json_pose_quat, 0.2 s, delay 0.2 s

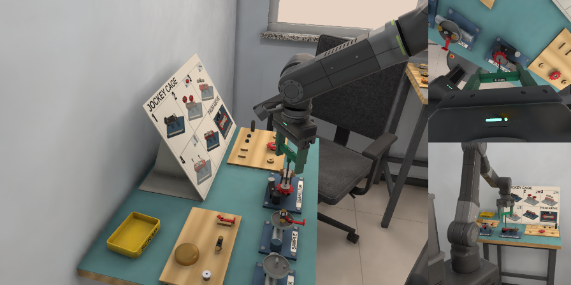R 498 91 136, 0 -1 -100, 91 -41 0, 75. Base. Camera 152 750 635, 57 -63 -53, -74 -68 1
{"arm": {"position": [0.498, 0.091, 0.136], "rotation": [0.001, 0.839, 0.544, -0.004], "gripper": 0.075}, "base": [0.000, 0.000, 0.000]}

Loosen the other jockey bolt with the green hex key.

{"arm": {"position": [0.499, 0.091, 0.131], "gripper": 0.065}}
